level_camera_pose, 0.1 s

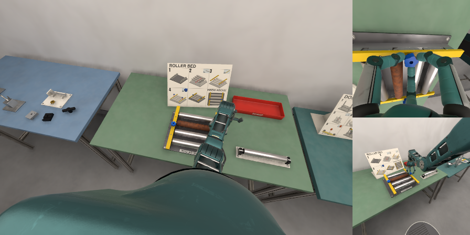R 243 776 425, -12 98 -17, -60 -21 -78, 28, tips 0 -24 151, 19 11 152, -18 11 152. Base. Camera 861, 0 83 56, 100 0 0
R561694356488598483440479422028t500500500i500500500m500500500 B500500500

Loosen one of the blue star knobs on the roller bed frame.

R561694356485598487426480436030t500499499i502501499m500499499
